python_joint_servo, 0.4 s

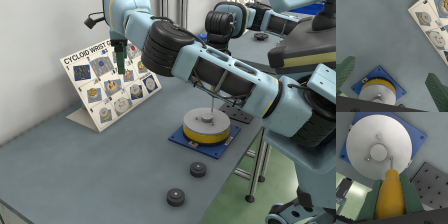R joints 115 17 -81 109 -82 99 -130, 388 -20 202, -1 -1 -100, 69 -73 0, 27. L joints 133 19 -100 54 -72 100 71, 618 188 302, 0 0 -100, 60 -80 0, 110. Torso joints 448. Base. Camera 12 855 688, 46 -70 -54, -84 -54 0
right.servo_j([2.014, 0.301, -1.408, 1.907, -1.436, 1.728, -2.276])
right.gripper.move(0.027)
left.servo_j([2.326, 0.339, -1.749, 0.940, -1.250, 1.738, 1.239])
left.gripper.move(0.110)
torso.move(0.448)
base.move(0.000, 0.000, 0.000)

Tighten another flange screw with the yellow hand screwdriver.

right.servo_j([2.007, 0.301, -1.413, 1.909, -1.445, 1.723, -2.275])
right.gripper.move(0.000)
